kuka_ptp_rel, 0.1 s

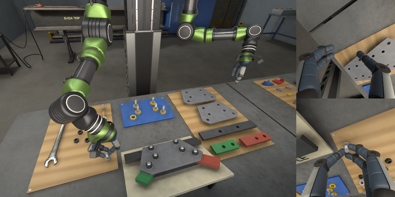R joints 18 24 54 40 -83 79, 586 -311 47, 0 0 -100, -25 -97 0, 0, tips 0 -8 145, 12 14 147, -12 5 145. L joints 51 -6 106 40 -96 99, 354 450 132, 0 0 -100, 82 -57 0, 55, tips 0 37 146, 12 -36 146, -12 -36 146. Torso joints 822. Base. Camera 890 -260 537, -74 24 -63, 28 96 4

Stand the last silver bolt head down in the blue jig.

R: PTP_REL {A1 0.00, A2 -0.45, A3 1.95, A4 -0.10, A5 -1.14, A6 0.96}
L: GRIP(55.0)
